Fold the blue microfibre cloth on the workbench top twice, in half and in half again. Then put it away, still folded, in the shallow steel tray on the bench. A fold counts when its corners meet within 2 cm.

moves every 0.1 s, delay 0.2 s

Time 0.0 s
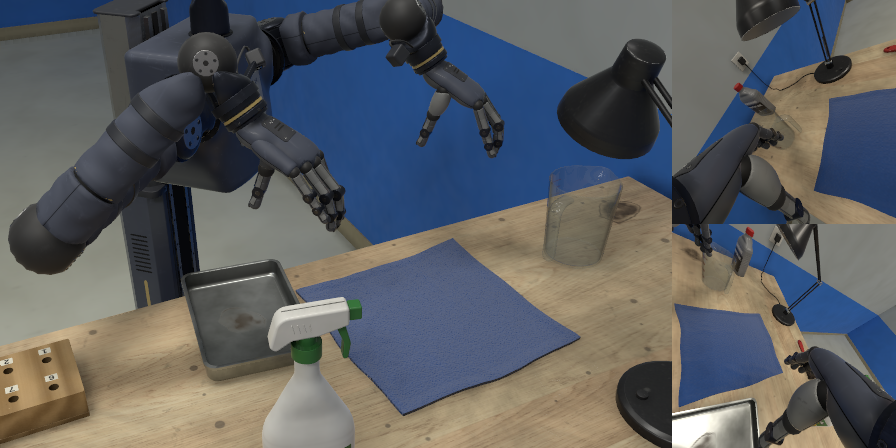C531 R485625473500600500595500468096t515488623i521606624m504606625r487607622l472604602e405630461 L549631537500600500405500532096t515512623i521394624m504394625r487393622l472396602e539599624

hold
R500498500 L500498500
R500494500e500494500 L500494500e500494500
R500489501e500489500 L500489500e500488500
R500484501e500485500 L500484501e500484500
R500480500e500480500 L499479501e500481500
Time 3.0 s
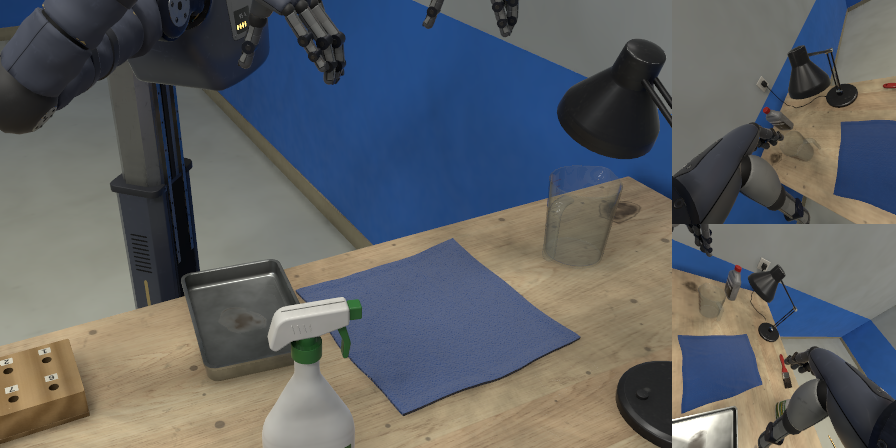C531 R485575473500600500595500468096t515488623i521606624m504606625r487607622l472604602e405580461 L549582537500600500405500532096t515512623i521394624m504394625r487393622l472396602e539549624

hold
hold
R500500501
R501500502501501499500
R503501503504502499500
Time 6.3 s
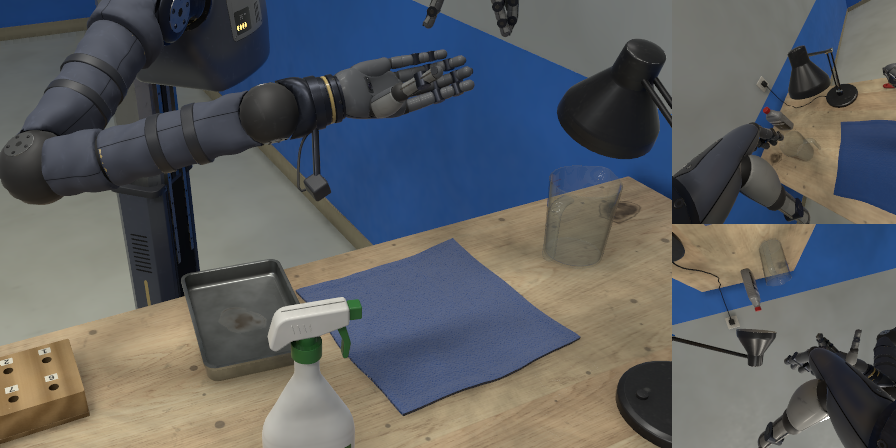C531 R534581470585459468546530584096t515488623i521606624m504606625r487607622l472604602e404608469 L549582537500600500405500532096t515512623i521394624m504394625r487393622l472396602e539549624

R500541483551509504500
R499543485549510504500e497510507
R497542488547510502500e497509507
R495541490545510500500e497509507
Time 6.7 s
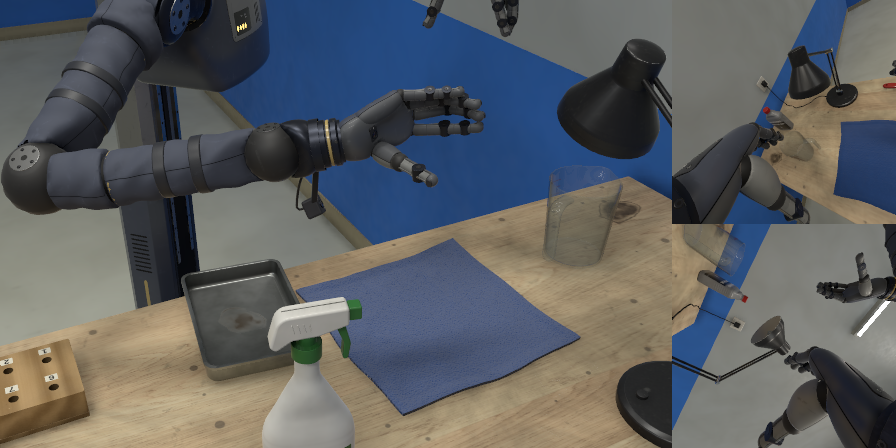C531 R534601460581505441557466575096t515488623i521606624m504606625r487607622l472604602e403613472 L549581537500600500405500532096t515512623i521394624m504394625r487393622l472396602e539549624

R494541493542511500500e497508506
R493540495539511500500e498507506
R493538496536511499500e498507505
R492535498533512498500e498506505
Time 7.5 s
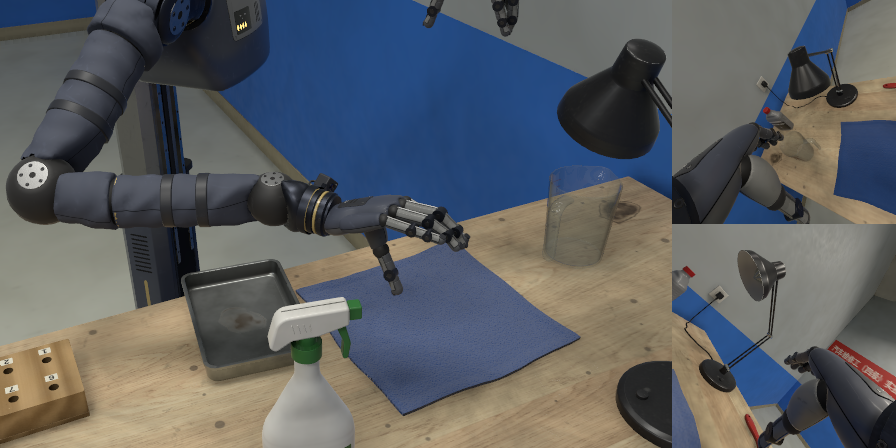C531 R528637456565566462564426479096t515488623i521606624m504606625r487607622l472604602e400621478 L549581537500600500405500532096t515512623i521394624m504394625r487393622l472396602e539549624

R493520501517509499500e499503503
R494516501513508499500e499503502
R495512501510506499500e499502502
R496509501508504499500e499501501
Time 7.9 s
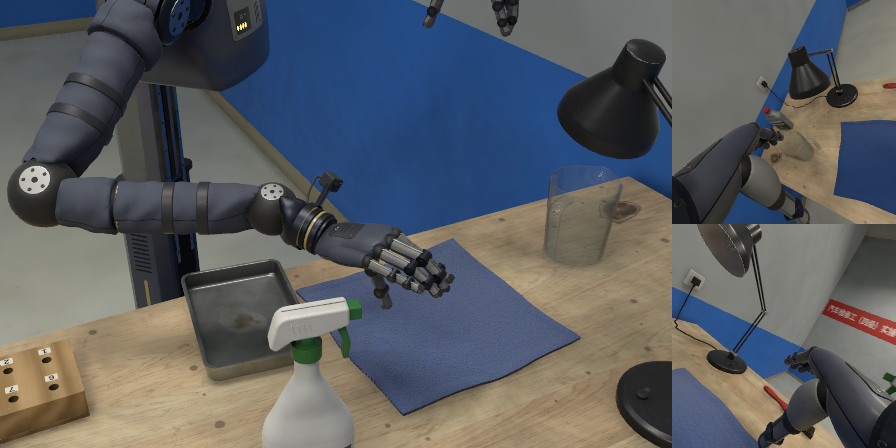C531 R524648456562575474557435450096t515488623i521606624m504606625r487607622l472604602e400623480 L549581537500600500405500532096t515512623i521394624m504394625r487393622l472396602e539549624

R498506501505502500500
hold
hold
R500500500500501500500t500501500i500499500m500499500r500499500
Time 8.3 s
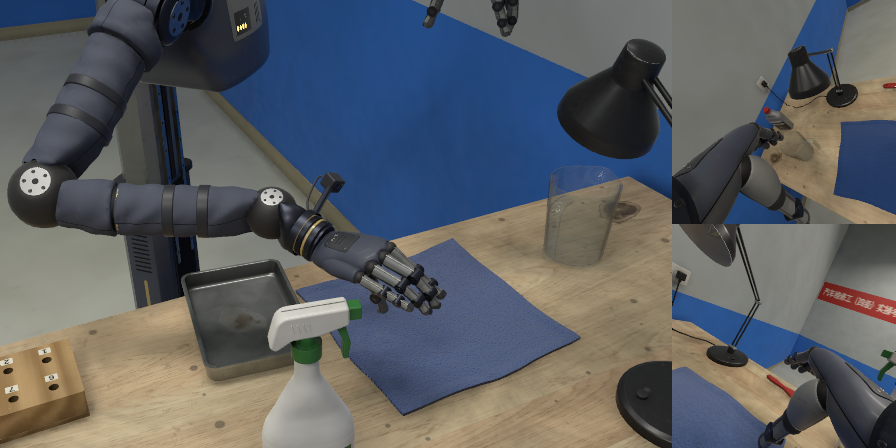C531 R523652457561576479554440441096t515488623i521606624m504606625r487607622l472604602e399623480 L549581537500600500405500532096t515512623i521394624m504394625r487393622l472396602e539549624

R500503498501502503500t500509501i500491501m500491500r500491500l500493504
R502506496503503507500t500511501i500487501m500488500r500488500l500491505
R503509494505505509500t500515501i500486501m500488500r500488500l501491504
R504512493506506511500t500513500i500488500m500488500r500488500l501490504
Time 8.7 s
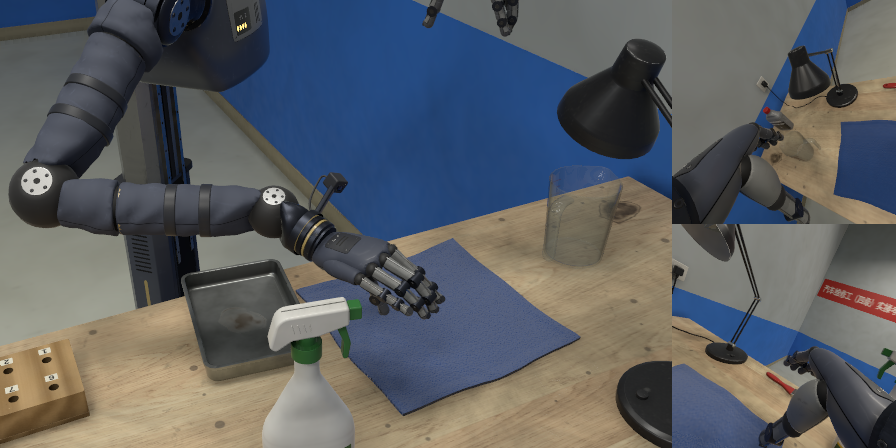C531 R523653456558579479555443439092t515493624i521599625m504601625r488601622l472601604e400623480 L548581537500600500405500532096t515512623i521394624m504394625r487393622l472396602e539549624

R504513492506507512500t500513500i500489500m500488500r500488500l500492503
R504513491506507513500t500513500i500489500m500488500r500488500l500487502
R504513491507507513500t500512500i500488500m500488500r500488500l500488500
R504513491507507513500t500510500i500488500m500488500r500488500l500490499
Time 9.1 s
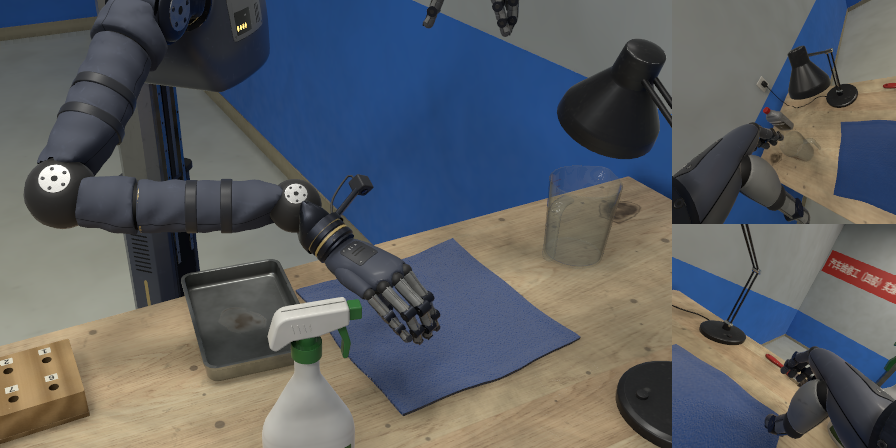C531 R524659453542589482556459429060t515510624i521584626m504585625r488585622l472589609e408620475 L549581537500600500405500532096t515512623i521394624m504394625r487393622l472396602e539549624

R504514492507507513500t500509500i500487500m500488500r500488500l500491499
R504514491507507513500t500509500i500494500m500489500r500493500l500493500e525502498
R504514491506506512500t500504500i500495500m500495500r500495500l500494500
R504513491506506512500t500503500m500497500r500496500l500495500
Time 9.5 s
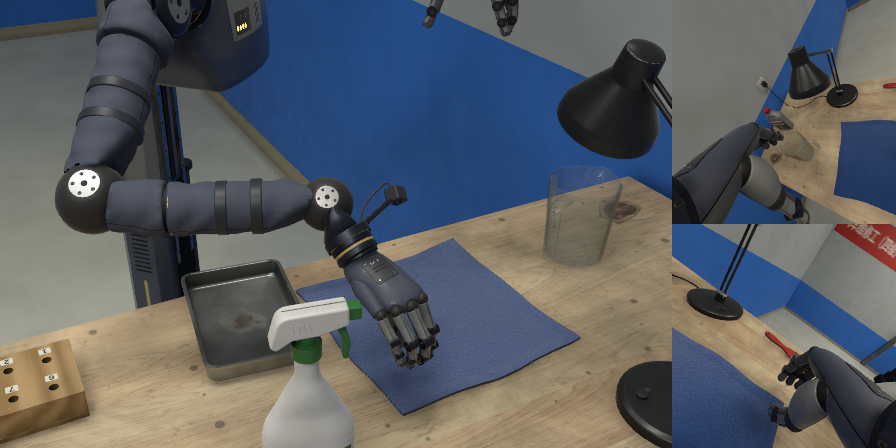C531 R525665449522597489554478419032t515522624i521568626m504570625r488571622l472574609e418621473 L549581537500600500405500532096t515512623i521394624m504394625r487393622l472396602e539549624

R503511493505506511500i500497500r500497500
R503509495504505509500t500508498i500495499m500497499
R502505497t500502500i500499500m500499500
R501501499501501501500i500501500
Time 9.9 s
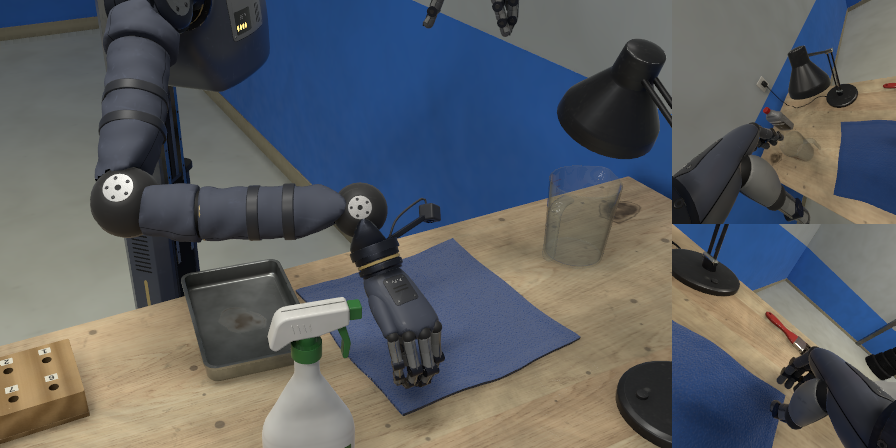C531 R526671446504600496549495413024t515526624i521565626m504566625r488566622l472568609e429623473 L549581537500600500405500532096t515512623i521394624m504394625r487393622l472396602e539549624

hold
hold
R500508499i500501500
R501517498
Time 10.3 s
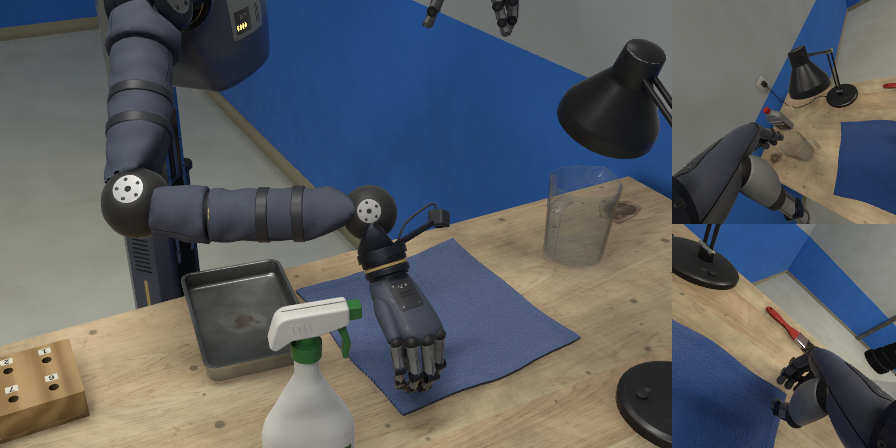C531 R526672445501600498548498412022t515528624i521565626m504565625r488566622l472568609e432624474 L549581537500600500405500532096t515512623i521394624m504394625r487393622l472396602e539549624

R501519498
R500516498
R499514500
R499510501
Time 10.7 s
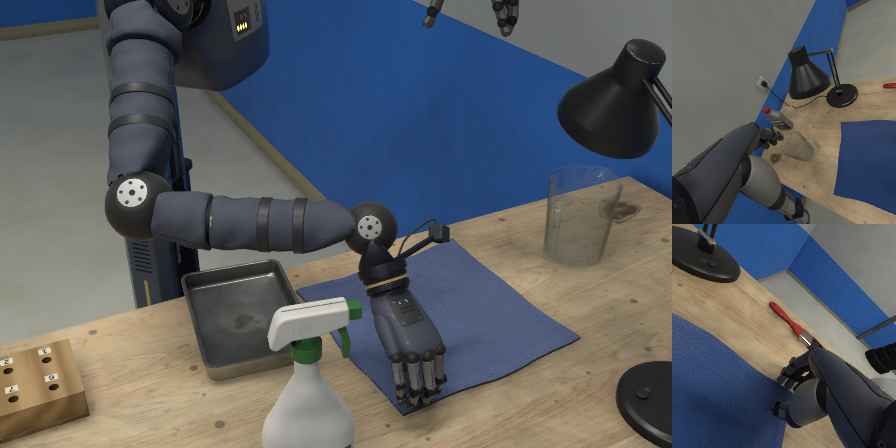C531 R526679444501600498548498412022t515528624i521565626m504565625r488566622l472568609e433625475 L549581537500600500405500532096t515512623i521394624m504394625r487393622l472396602e539549624

R499508500
hold
hold
Rt500504500i500495500m500496500r500496500l500496500
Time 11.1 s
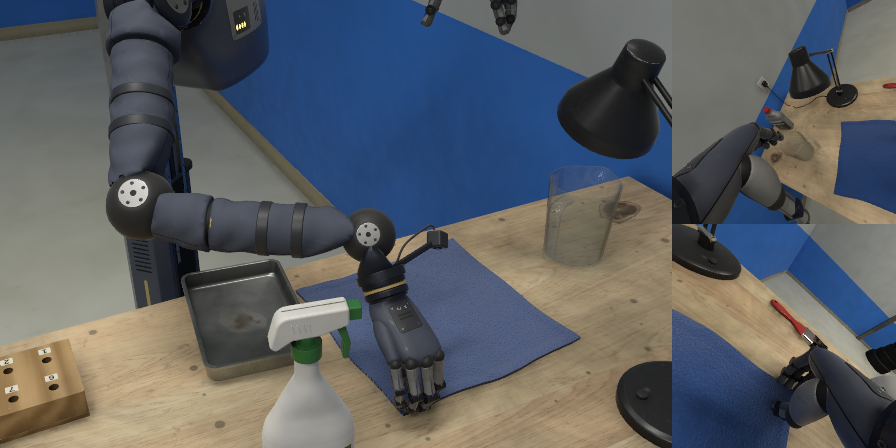C531 R526680445502600498548497412022t515529624i521565625m504565625r488566622l472568609e433627476 L548581538500600500405500532096t515512623i521394624m504394625r487393622l472396602e539549624

R499508500m500495500r500495500l500495500
Rt500505500i500494500m500495500r500495500l500495500
Rt501500500i500494500m500495500r500495500l500495500
Ri500494500m500495500r500495500l500495500
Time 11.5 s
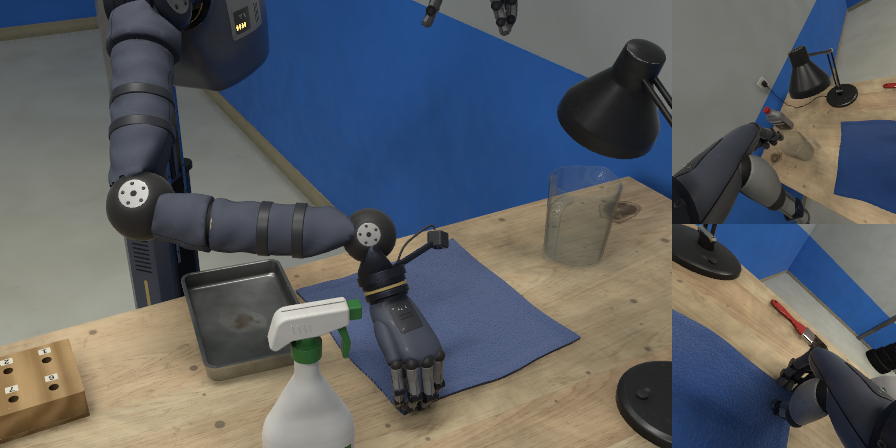C531 R526680445502600498548497412017t514529625i521561626m504561625r488562622l472564609e433627476 L548581538500600500405500532096t515512623i521394624m504394625r487393622l472396602e539549624

Ri500494500m500495500r500495500l500495500
Ri500493500m500495500r500494500l500495500
Ri500493499m500495500r500494500l500495500
Ri500492498m500495500r500494500l500495500
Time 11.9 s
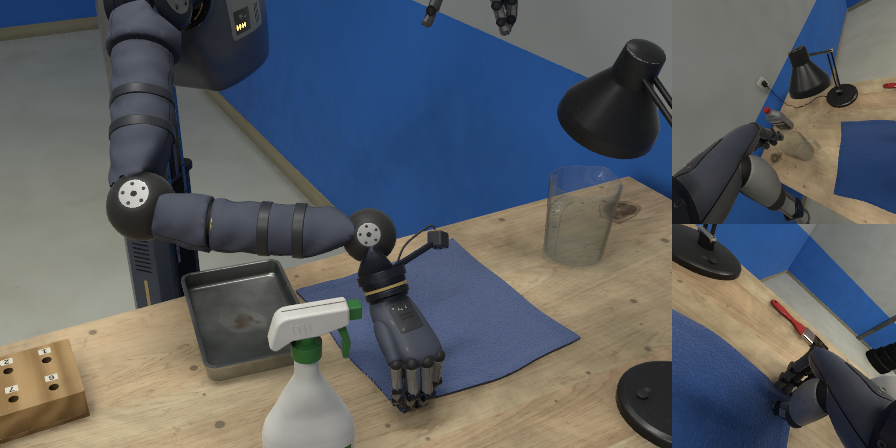C531 R526680444502600498548497412012t514529624i521555626m504555625r488556622l472558609e433627476 L548581538500600500405500532096t515512623i521394624m504394625r487393622l472396602e539549624

Rm500495500r500494500l501495500
Rm500495500l501495500
Rt501506499m500500499
Rt501513497i499496498m500499499
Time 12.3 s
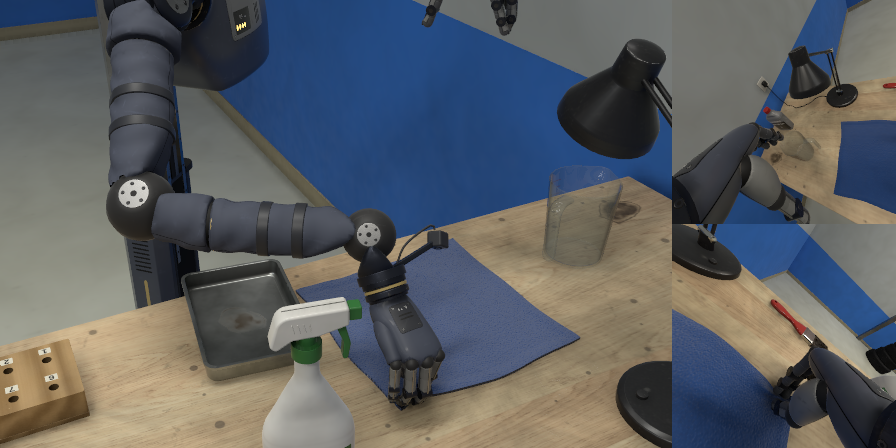C531 R526680445502600498548497412004t514529624i521547625m504549625r487549622l472552609e433627476 L548581538500600500405500532096t515512623i521394624m504394625r487393622l472396602e539549624

Rt502520495i499492497m500498499
Rt502519495m500497499
hold
Rt502518494i499490496m501496498
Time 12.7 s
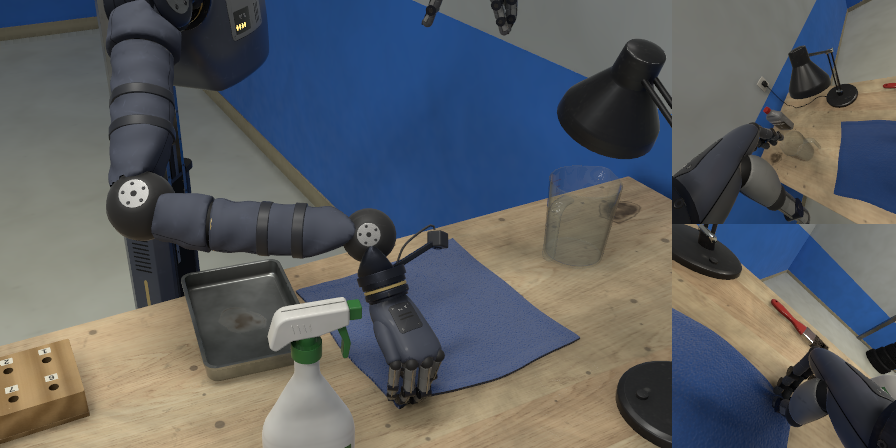C531 R526680445501600498548498412000t515532624i521547625m504548624r488547622l473549609e433627476 L548581538500600500405500532096t515512623i521394624m504394625r487393622l472396602e539549624

Rt502519494
hold
hold
R498499502497500499500
R496490505494500498500i496492496
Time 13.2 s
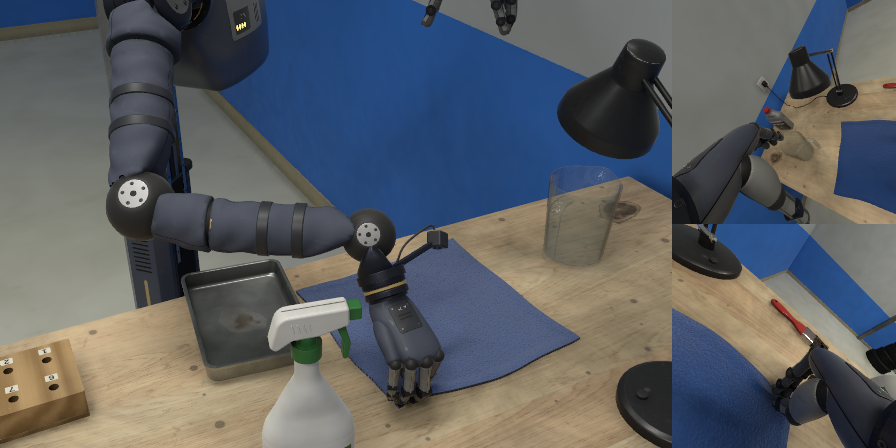C531 R526680445501600498548498412000t515533624i524546624m505547624r488547622l473549609e433627476 L548581538500600500405500532096t515512623i521394624m504394625r487393622l472396602e539549624

R496481507493500496500
R495477509493500496500m500496499
R496484507i499491496
R498494503499500499500
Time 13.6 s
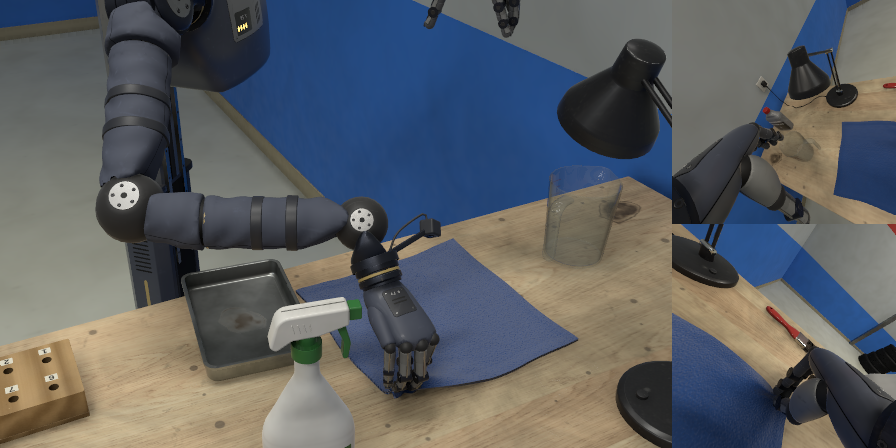C531 R525675447505599490547489413000t514534624i520548625m505547624r488547622l473549609e430626476 L549582537500600500405500532096t515512623i521394624m504394625r487393622l472396602e539549624

hold
R501501499
hold
hold
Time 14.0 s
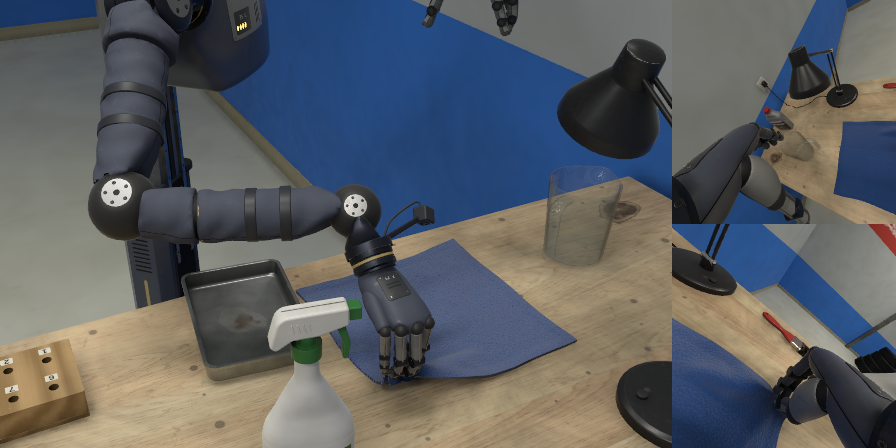C531 R524672448507599488547486413000t514535624i521548625m505547625r488547622l473549609e428626475 L548581537500600500405500532096t515512623i521394624m504394625r487393622l472396602e539549624

R495491510497500499500
R489482519494500497500e487495497
R485476526493500496500e484493496
R482473530492500496500
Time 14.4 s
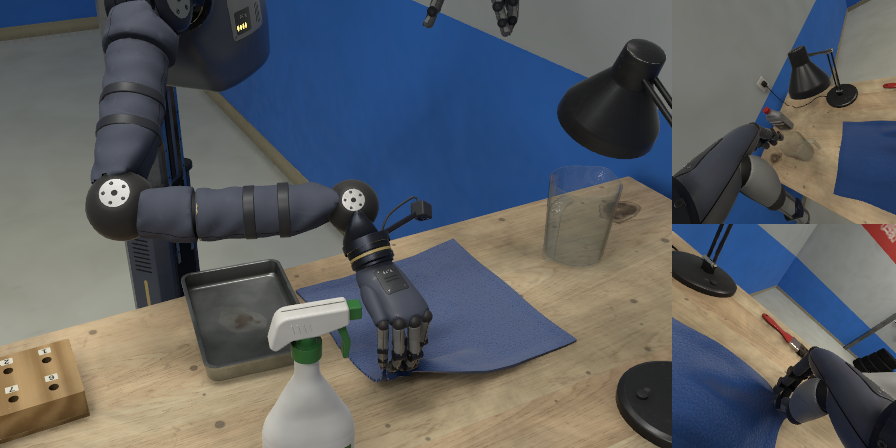C531 R523669450508598485547483413000t514535624i521548625m505547625r488547622l473549609e427625475 L549581537500600500405500532096t515512623i521394624m504394625r487393622l472396602e539549624

R479479536490500495500
R477487540488500494500
R476496543488500493500
R476504544488501493500
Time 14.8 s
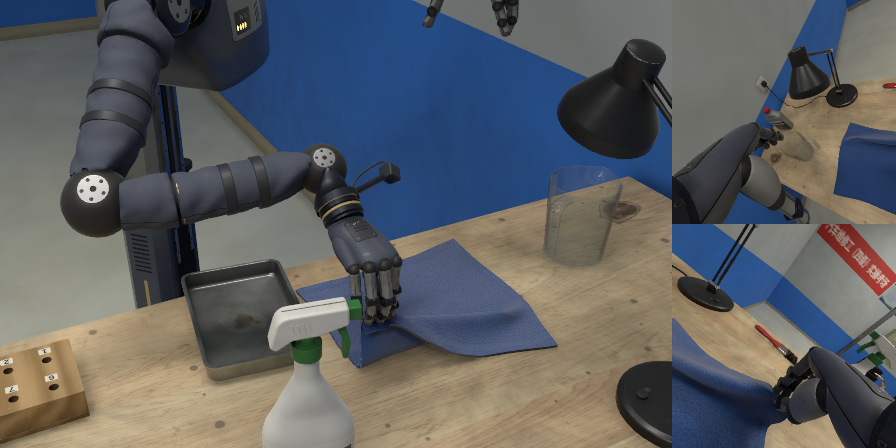C531 R515659464516594471545467417000t514535624i521548625m505548625r488547622l473549609e419624475 L549581537500600500405500532096t515512623i521394624m504394625r487393622l472396602e539549624

R476513543488501494500m500495497e490520520
R477519541488500494500e491520522
R478524540489500494500e490521525
R479526538491500495500 L500500500
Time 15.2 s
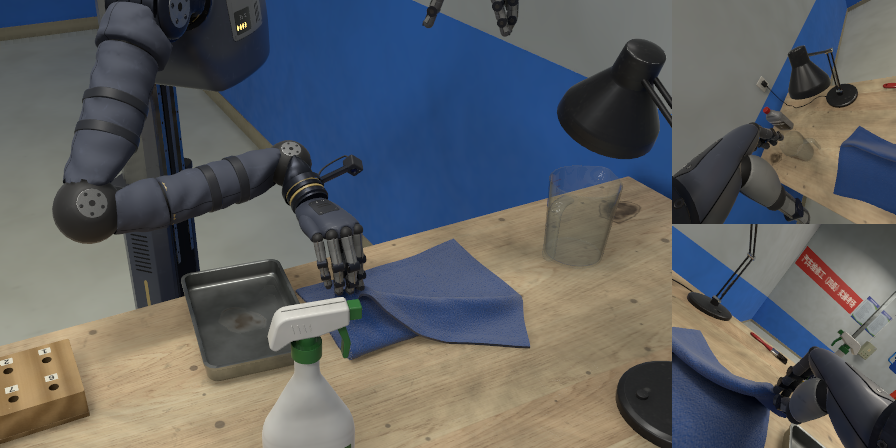C531 R505662483525585454540448425000t514535624i521549625m505548625r488547622l473549609e413630482 L549581537500600500405500532096t515512623i521394624m504394625r487393622l472396602e539549624

R481524534494500497500
R484521530496500498500
R487517523e492512521
R491512516e489509520
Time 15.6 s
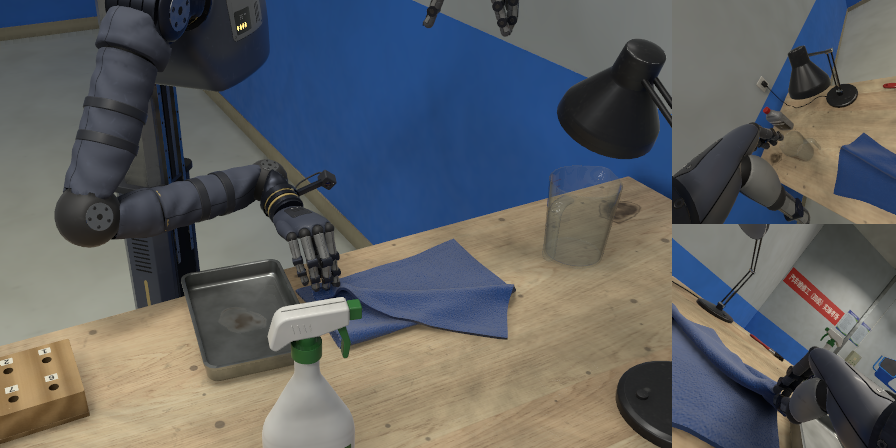C531 R496672498530577444537436432000t514535624i521549625m504548625r488547622l473549609e408639493 L549581537500600500405500532096t515512623i521394624m504394625r487393622l472396602e539549624

R495506508e493505513
hold
hold
hold
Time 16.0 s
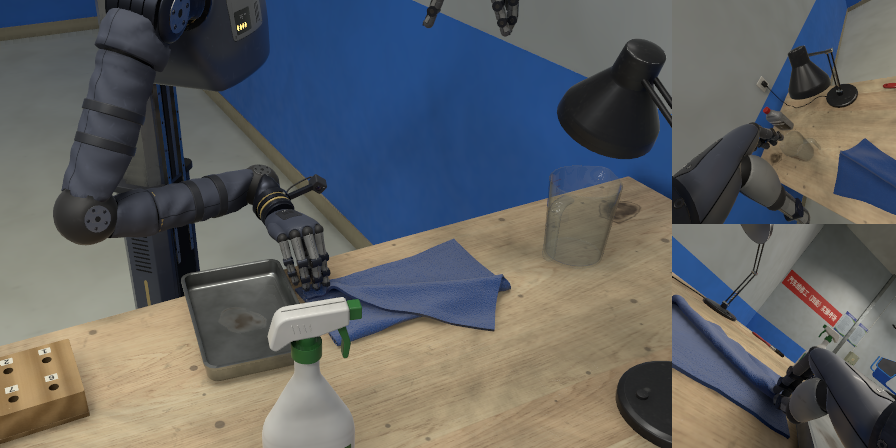C531 R493676504531576443536435433000t514535624i521549625m504548625r488547622l473549609e405643500 L549581537500600500405500532096t515512623i521394624m504394625r487393622l472396602e539549624

hold
Rt502511497i499495498m500500499r500504500l499504501
Rt501500499i500507500m500511500r499514501l498512501
Rt501492500i500512499m500514500r499517500l499519501
Rt501489501i500517501m500517501r501512500l500517500
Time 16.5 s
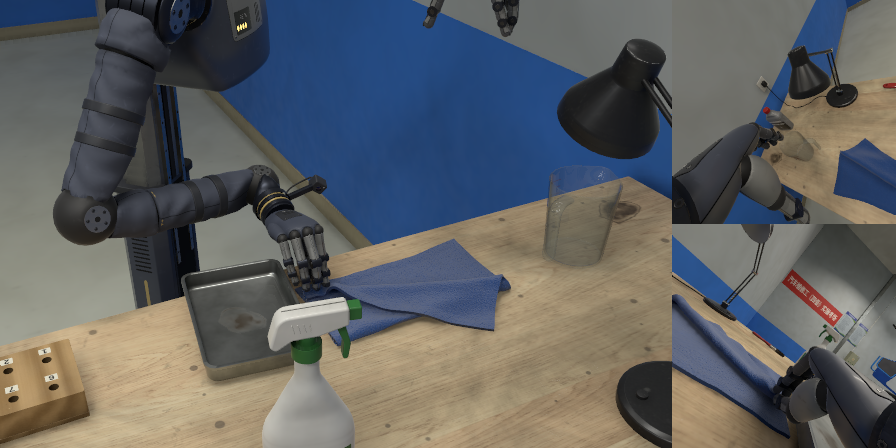C531 R493676504531576443536435433000t514536624i521549625m504548625r488548622l473550609e405643500 L549581537500600500405500532096t515512623i521394624m504394625r487393622l472396602e539549624

Ri500515500m500511500r501508499l501509499
Rt500496501i500508501r501505500l501503499
Ri500502500r500504500
hold
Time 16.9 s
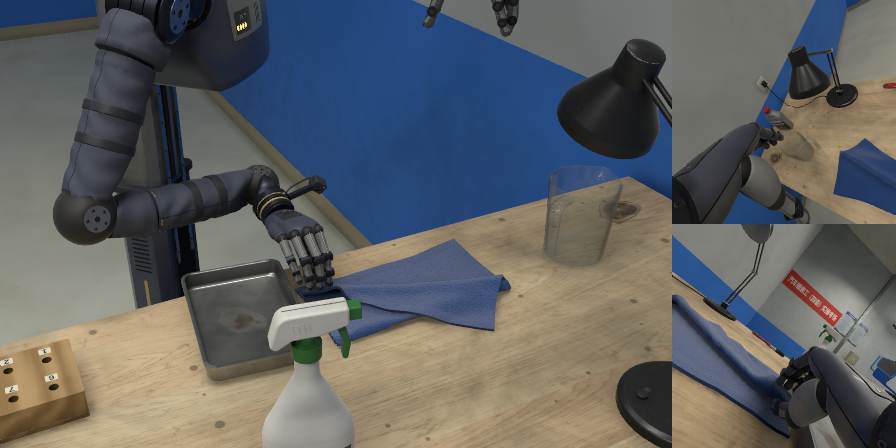C531 R493676504531576443536435433024t515527624i521566626m504566626r488564622l472569610e405643500 L549581537500600500405500532096t515512623i521394624m504394625r487393622l472396602e539549624

hold
hold
R494495511t500504499i500498499r500494500l500494500e495503509
R490489520502500501500t500509498i500495499m500499500e487506519
R492479515507500504500t501511497i500494498m500498499e486504517
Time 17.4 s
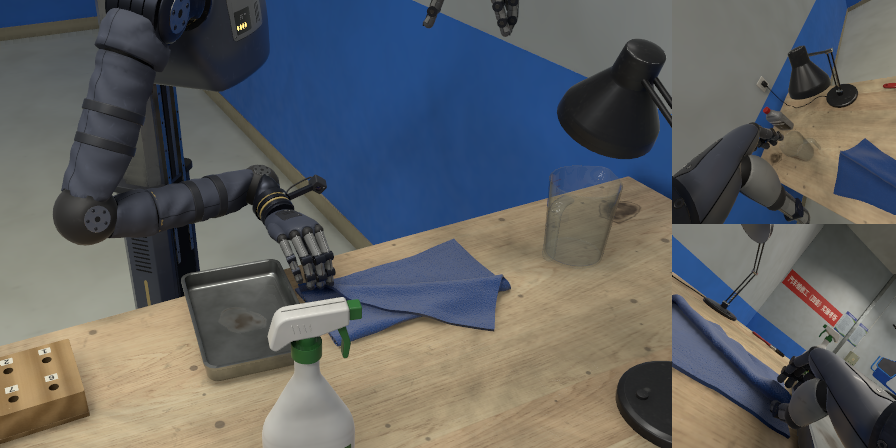C531 R493676504531576443536435433027t515526625i521568626m504567625r488568622l472569609e405643500 L549581537500600500405500532096t515512623i521394624m504394625r487393622l472396602e539549624

R498471503512500507500t501511497i500495499m500497499e490501511
R508473484514500508500t500495501i500502501m500499500r500504500l500504500e501499498
R518479469515501508500e515498486
R529485467514503507500e531504487
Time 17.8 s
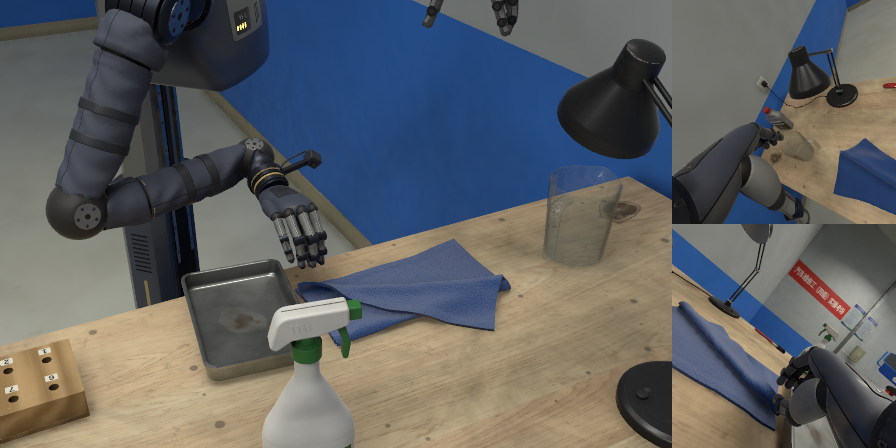C531 R490668510526584452540445426012t516537622i521562624m504566624r488562622l472564609e399644507 L548581537500600500405500532096t515512623i521394624m504394625r487393622l472396602e539549624

R538490471513506505500e544510496
R544497480511509504500e555515507
R548501489509512503500e562515515
R550503492508513502500e564510517
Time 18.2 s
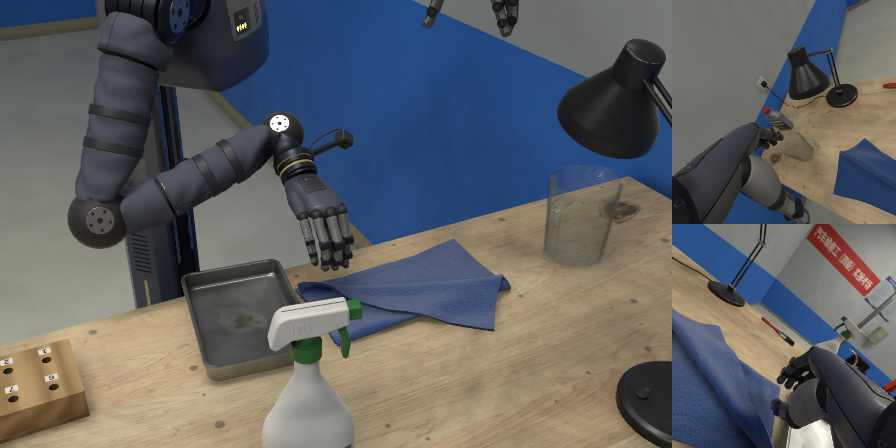C531 R501661497515594470540467415021t515529624i521565625m504566625r488566622l472568609e412646503 L549581537500600500405500532096t515512623i521394624m504394625r487393622l472396602e539549624

R551504491507513501500e562503516
R550504490507513501500e560496515
R550504490508512502500e559490514
R549504491508512502500e557484509
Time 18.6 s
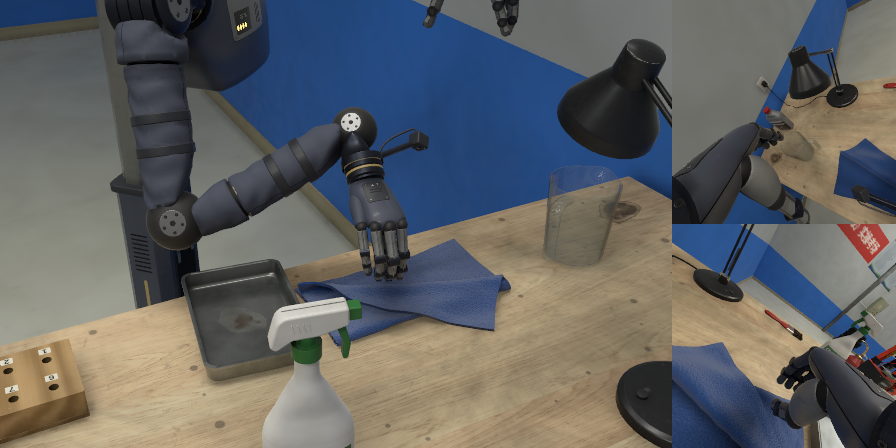C531 R523663492506598481524480405022t515529624i521565625m504566625r488566622l472568609e440650509 L549581537500600500405500532096t515512623i521394624m504394625r487393622l472396602e539549624

R547503491507512501500e553479506
R542503492506511501500e546478507
R533503493505509500500e537479508
R518502496502505500500e520488505
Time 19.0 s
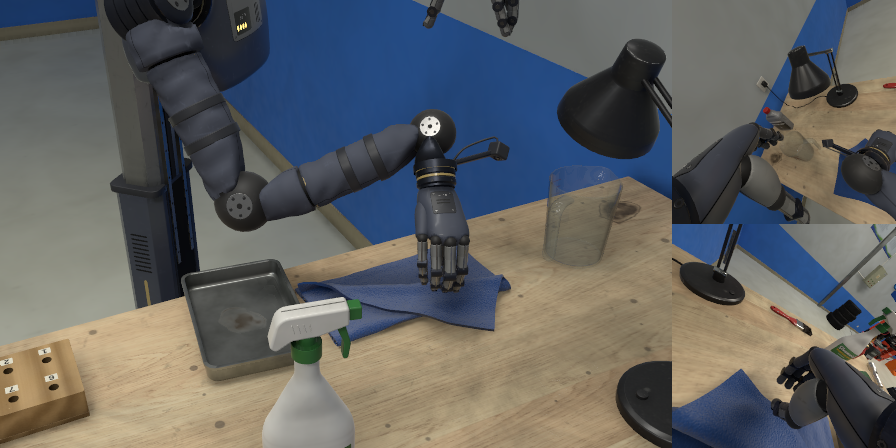C531 R544665488500600493506493400022t515529624i521565625m504566625r488566622l472568609e466644514 L549581537500600500405500532096t515512623i521394624m504394625r487393622l472396602e539549624

R505500499
R499500500500500499500
hold
R500502499500501500500
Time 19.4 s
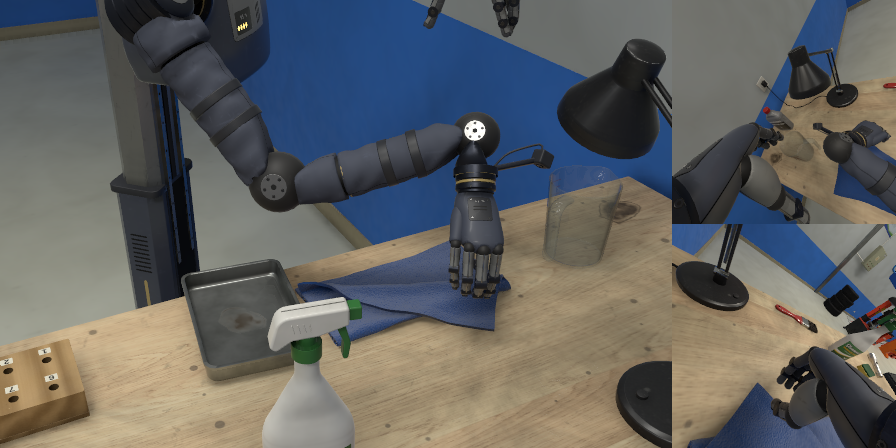C531 R554666487499600498497497400022t515529624i521565625m504566625r488566622l472568609e476638516 L549582537500600500405500532096t515512623i521394624m504394625r487393622l472396602e539549624

R501509499500505500500
R502517500500509500500
R502521500499511500500
R502522500499511500500
